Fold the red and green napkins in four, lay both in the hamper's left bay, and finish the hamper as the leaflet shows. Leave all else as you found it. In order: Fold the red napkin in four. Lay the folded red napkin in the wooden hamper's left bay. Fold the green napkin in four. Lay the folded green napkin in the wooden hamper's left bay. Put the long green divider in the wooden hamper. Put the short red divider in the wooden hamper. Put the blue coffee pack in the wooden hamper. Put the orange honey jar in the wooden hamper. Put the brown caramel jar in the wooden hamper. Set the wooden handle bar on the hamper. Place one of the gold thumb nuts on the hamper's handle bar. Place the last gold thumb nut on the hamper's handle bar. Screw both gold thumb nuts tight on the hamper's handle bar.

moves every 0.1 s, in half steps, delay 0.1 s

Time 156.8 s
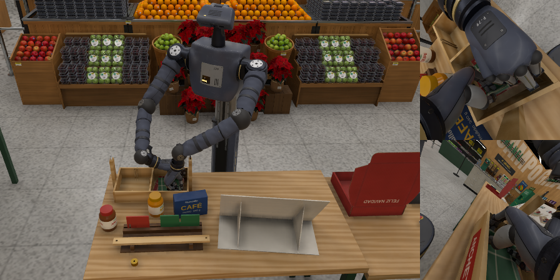C534 R463794612544590502590456505018t515530624i524563626m506564625r490540564l479540558e416733678 L465794588544590502590456505018t515470624i524437626m507436625r490460564l479461556e534703602

Rt500498500i499502500r500500502 Lt500502500m500498500r500500502l500500504
Li500501500l500500504
R499496499r500500501 L497494500m500501500l500499504
R497490500e489492500 L496488499l500499503
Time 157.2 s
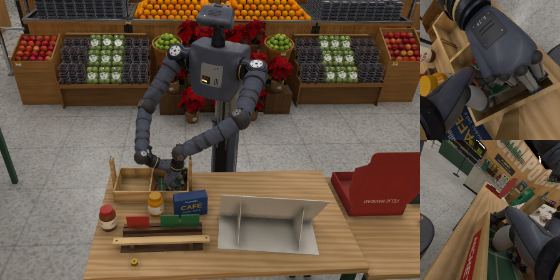C534 R463794611544590502590456505023t515528624i523566626m506566625r490540566l478539560e416733678 L465794588544590502590456505023t515472624i524434625m507434625r490460566l479461560e534703602

R494480500 L493478499
R493470499 L492468500500500500500
R493458499500500503500 L490454499500500503500l500500499
R493440499499500510500 L489436497500500511500e521460484
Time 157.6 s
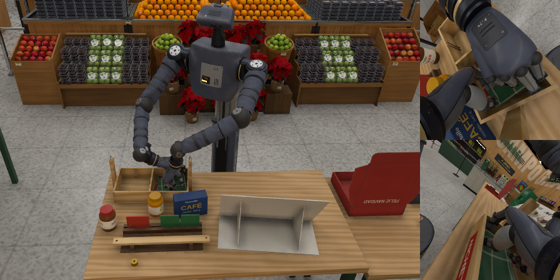C534 R462789611544590502590456504022t515528624i523565626m506566625r490540566l478539560e413731678 L463789587544590502590456505022t515472624i524434626m507434625r490460566l479460562e534701601

R489424497499500516500 L487422496500500517500l500500498
R487414496500500520500 L487414493499500518500
R487410496500500523500e456446496 L489410494499500521500
R489404494500500523500e460440492 L490404496499500524500l500501499
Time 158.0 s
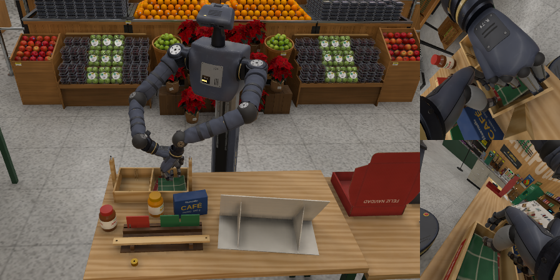C534 R459773610532595501595468505022t515528624i523565626m506566625r490540566l478539560e405724680 L460772586532595501594468505022t515472624i524434626m507434625r490460566l479460560e540693598

R489402497499500521500e466440489 L490402499499500524500
R489400500499500524500e472438489 L490402499500500523500
R489412503499500521500e479442487 L492414500502500521500
R492432503499500516500 L494432500500500517500
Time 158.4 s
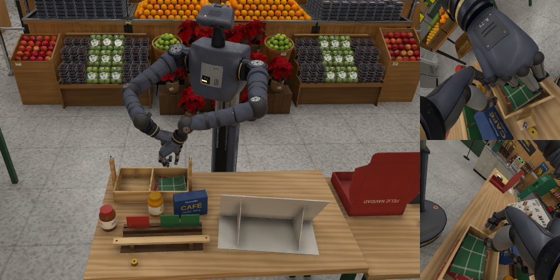C534 R456752610515599500599485505022t515528624i523565626m506566625r490540566l478539560e397711678 L457751586515599500599485505022t515472624i524434626m507434625r490460566l479461560e550684595

R494460500501500510500 L497460500499500510500
R499482499 L497484500
hold
hold
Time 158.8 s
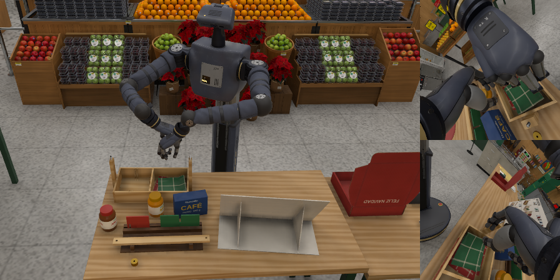C534 R455745610509600501600491505022t515528624i523565626m506566625r490540566l478539560e395705676 L456744586509600500599491505022t515472624i524434626m507434625r490460566l479461559e554681595

L500500500
hold
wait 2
R499500501 L500500500
hold
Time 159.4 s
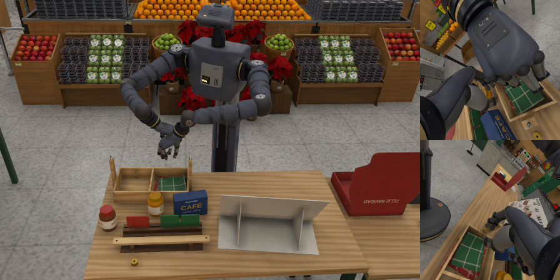C534 R455745610509600501599491505022t515528624i523565626m506566625r490540566l478539560e395705676 L456744586509600500599491505022t515472624i524434626m507434625r490460566l479461559e554681595

hold
hold
R500486500
R500476500
R500482500
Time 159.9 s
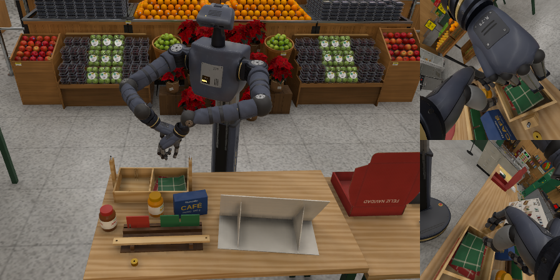C534 R455743610509600501599491505022t515528624i523565626m506566625r490540566l478539560e395704676 L456744586509600500599491505022t515472624i524434626m507434625r490460566l479461559e554681595

R500494500
hold
hold
B500500499
B500500494
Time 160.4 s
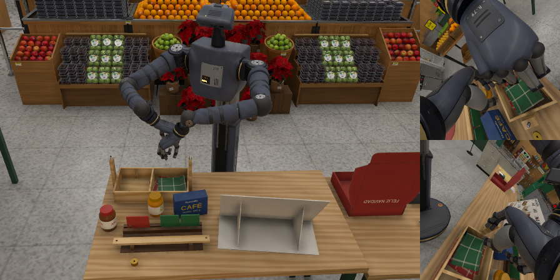C534 R455741610509600501599491505022t515528624i523565626m506566625r490540566l478539560e395703676 L456744586509600500599491505022t515472624i524434626m507434625r490460566l479461559e554681595

B500500485
B500500473
R497500503 B500500462
R494500503 L494500503 B500500451
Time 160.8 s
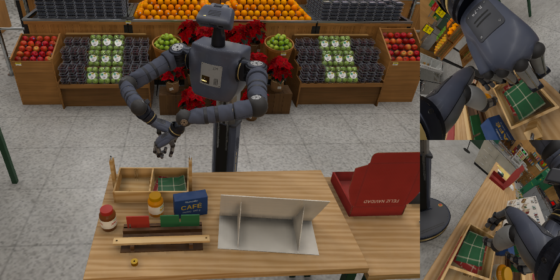C534 R449741613509600500600491499022t515528624i523565626m506566625r490540566l478539560e393703681 L449744589509600499600491500022t515472624i524434626m507434625r490460566l479461559e549681593

B500500443
R497500503 L497498503500502500500 B500500436
B500500430
L500500503 B500500425
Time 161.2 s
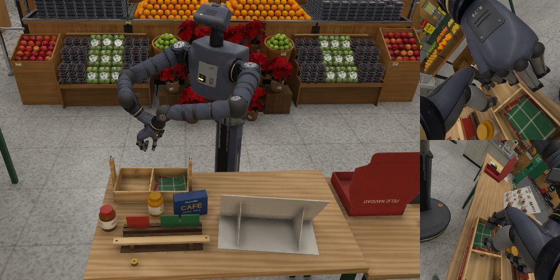C534 R431742627509600499598491482022t515528624i523565626m506566625r490540566l478539560e389703701 L427744602509600498598491482022t515472624i524434626m507434625r490460566l479461559e528681589

B500500421
B500500420
B500500420
B500500421
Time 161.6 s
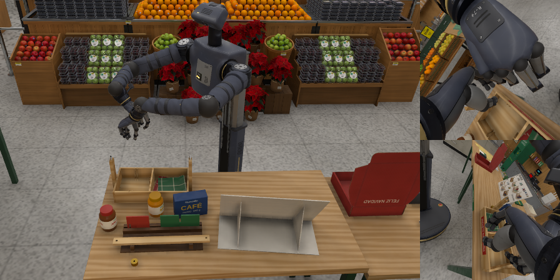C534 R410742652508600496590491457022t515528624i523565626m506566625r490540566l478539560e389703738 L400744629508600496590491457022t515472624i524434626m507434625r490460566l479461559e490682591

B500500424
B500500429
B500500436
B500500444
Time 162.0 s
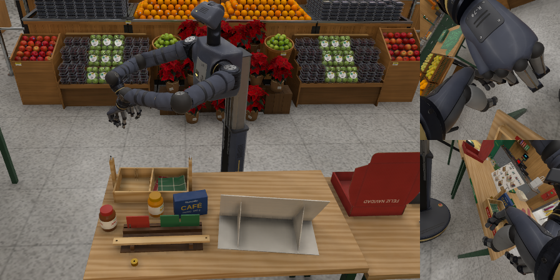C534 R400742673507600495580491441022t515528624i523565626m506566625r490540566l478539560e395703759 L385744653507600494580491440022t515472624i524434626m507434625r490460566l479461559e469682597

B500500453
L501498496 B500500462
B500500472
B500500483
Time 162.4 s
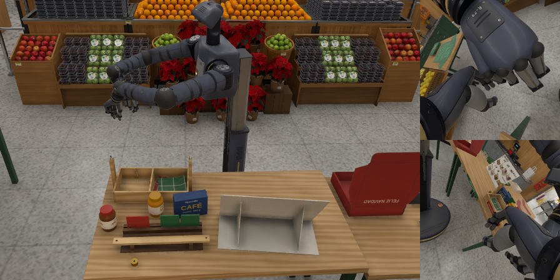C534 R395742688507600494571491430022t515528624i523565626m506566625r490540566l478539560e402703776 L378744670506600493571491430022t515472624i524434626m507434625r490460566l479461559e452681604

R501500496 L501500496501498499500 B501500494
B508500500
B519500501
B531500501
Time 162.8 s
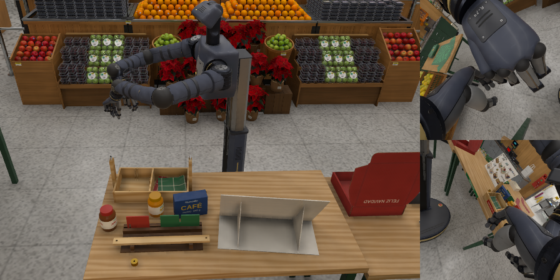C534 R393741690506600494570491429022t515528624i523565626m506566625r490540566l478539560e402704778 L376744672506600494570491429022t515472624i524434626m507434625r490460566l479461559e448682606

L490506499500500500500 B541500501
B550500501
B556500500
B560500500
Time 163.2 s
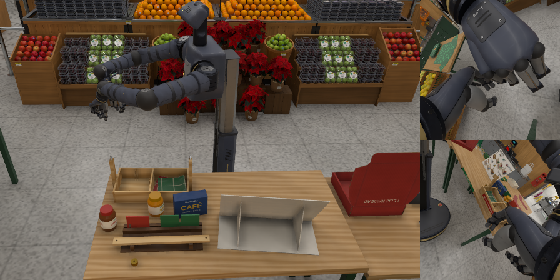C534 R374742684506600494570491429022t515528624i523565626m506566625r490540566l478539560e386703774 L357744667506600494570491429022t515472624i524434626m507434625r490460566l479461559e432682601

B561500500
B560500501
B556500501
B550500500
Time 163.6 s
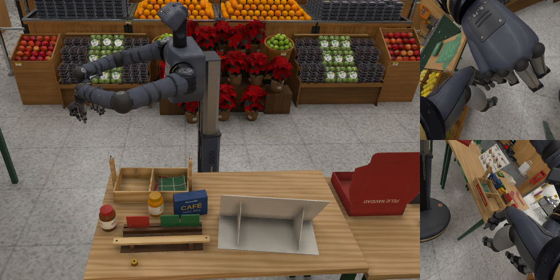C534 R349742677506600494570491429022t515528624i523565626m506566625r490540566l478539560e362703767 L332744659506600494570491430022t515472624i524434626m507434625r490460566l479461559e407681594

B542500500
R507496501 B532500500
B520500500
B508500501
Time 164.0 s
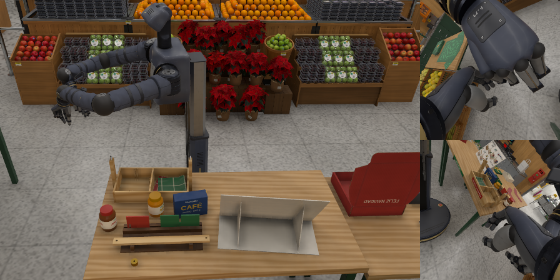C534 R333742672507600494570491429022t515528624i523565626m506566625r490540566l478539560e344703761 L316745655506600494570491430022t515472624i524434626m507434625r490460566l479461559e390681589

B501500505
B499500512
B500500521
R499502496 L499502496 B500500530
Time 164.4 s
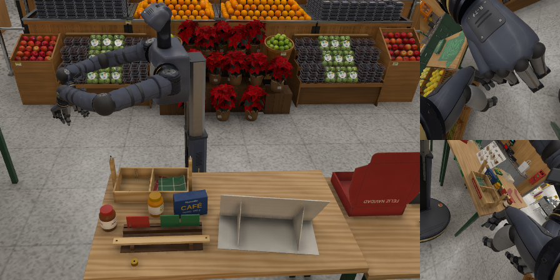C534 R334741670506600494572491431022t515528624i523565626m506566625r490540566l478539560e341703759 L317744652506600494572491431022t515472624i524434626m507434625r490460566l479461559e389682587

B500500538
B500500546
L504498499 B500500554
B500500560
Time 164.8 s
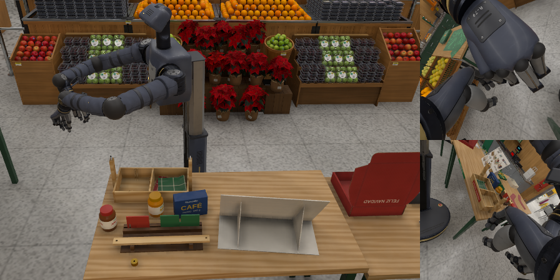C534 R339742653507600495581491442022t515528624i523565626m506566625r490540566l478539560e333704742 L325744633507600495581491442022t515472624i524434626m507434625r490460566l479461559e407682579

B500500566
R500500497 L501500499 B500500571
R500500497 B500500576
L501500499 B500500579
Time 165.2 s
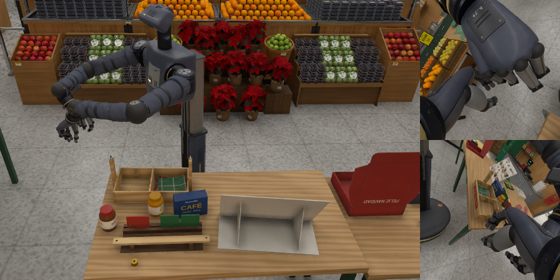C534 R349742633508600496590491457022t515528624i523565626m506566625r490540566l478539560e329703723 L339744611508600496590491458022t515472624i524434626m507434625r490460566l479461559e426682573

B500500581
L503498500 B500500583
B500500584
B500500584
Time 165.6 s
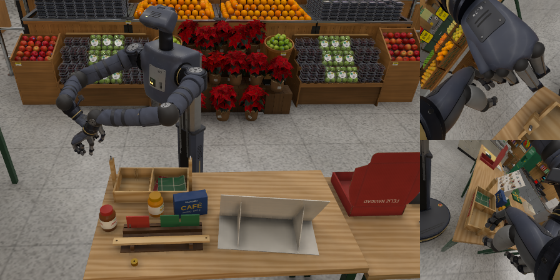C534 R372742607509600499598491483022t515528624i523565626m506566625r490540566l478539560e327703685 L368744583509600498598491484022t515472624i524434626m507434625r490460566l479461559e466682571

B500500582
B500500580
B500500577
B500500573
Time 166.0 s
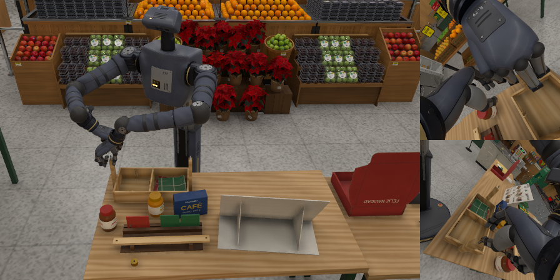C534 R393742592509600501600491504022t515528624i523565626m506566625r490540566l478539560e332703662 L395744568509600500600491505022t515472624i524434626m507434625r490460566l479461559e489682576

B500500567
L499500501 B500500562
B500500555
B500500548
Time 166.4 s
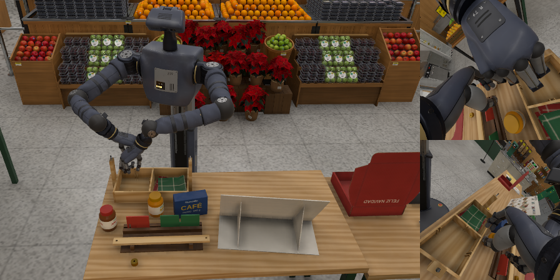C534 R415742583508600502597491524022t515528624i523565626m506566625r490540566l478539560e343703639 L422744559508600502597491524022t515472624i524434626m507434625r490460566l479461559e513682586

B500500541
L496500501 B500500533
R496500501 B500500524
B500500515
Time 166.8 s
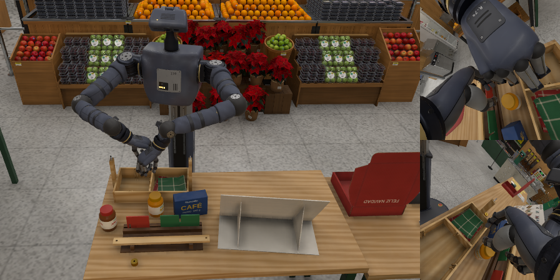C534 R429741580508600503593491535022t515528624i523565626m506566625r490540566l478539560e351703625 L438744557508600503593491535022t515472624i524434626m507434625r490460566l479461559e527682595

L496498501 B500500507
hold
hold
L500500500
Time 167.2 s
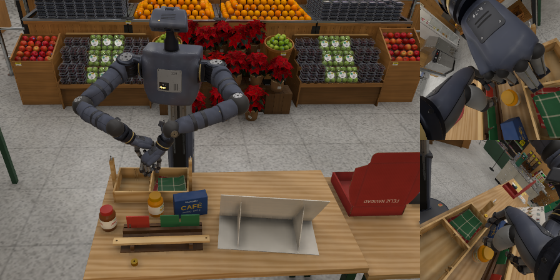C534 R431742579508600503593491537022t515528624i523565626m506566625r490540566l478539560e353703623 L440744557508600503593491537022t515472624i524434626m507434625r490460566l479461559e530682597

hold
hold
R492498503500508500500 L508506494500492500500t500504500i500497500m500497500
R480498506500516500500 L517512489499484501500t500505500i500495500m500495500
R469496512500526500500 L525520483499474501500
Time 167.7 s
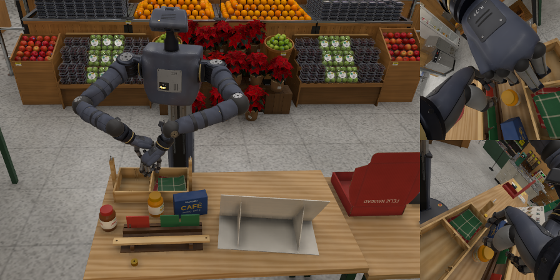C534 R430741579508600503593491535022t515528624i523565626m506566625r490540566l478539560e352704623 L441745556508600503592491539023t515472624i524434626m507434625r490460566l479461559e530682597

R460494514500532503500 L531526477499466501500
R456494516500536503500 L535528473499462501500
R456496516500536503500 L537526471496462501500
R458496514500536500500 L538528473496462501500
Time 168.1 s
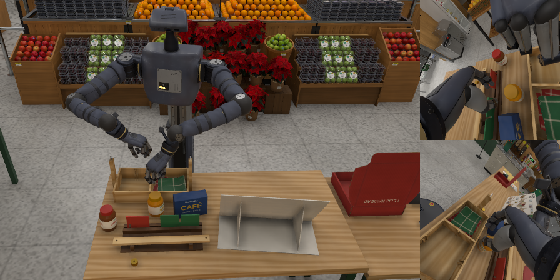C534 R422740582507600501599493513022t515528624i523565626m506566625r490540566l478539560e342703631 L447750551506600504581493559032t515476624i524430626m507430625r490460566l479461559e534683598

R458496514500536500500 L539530474499464501500
R456496516501536501500 L541530476499464501500e510510504
R456496516500536503500 L541532476497462500500e511508506
R456496516500536503500e458480551 L538530476496462501500
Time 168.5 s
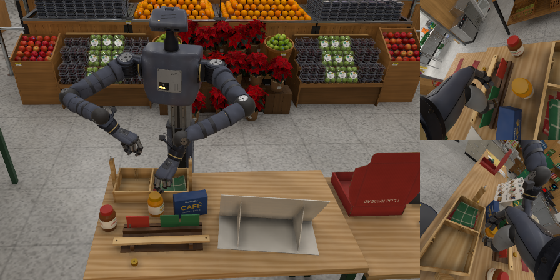C534 R413740585507600500599493486022t515528624i523565626m506566625r490540566l478539560e331702642 L455756546504600504561494579032t515477624i524430626m507430625r490460566l479461559e537685599

R456496516501536501500e461478551 L537530474497462503500
R455496514500536500500 L538528473499462501500
R456496513500536503500 L538528473497462500500
R458496514500536503500 L535526473497464500500
